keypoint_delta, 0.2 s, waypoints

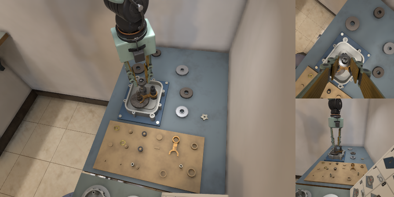R -86 608 478, -2 100 5, 96 0 29, 39. Camera 733, -8 84 53, 100 10 0

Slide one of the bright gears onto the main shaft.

R500513500509499503491499497
